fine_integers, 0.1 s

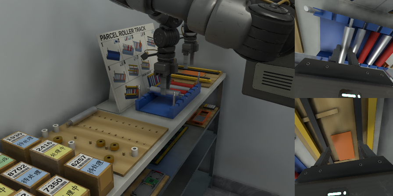R 662 -292 881, -1 0 -100, 29 -96 0, 84. L 463 121 890, 0 0 -100, 29 -96 0, 24. Camera -162 825 1247, 66 -64 -38, -70 -72 0
66189,-29205,88065,-31074,-4605,89,8415,46335,12088,89041,31052,4549,-13,2402

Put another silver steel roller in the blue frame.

66203,-29187,88051,-31074,-4608,93,8415,46428,12010,88424,31052,4568,-14,1402
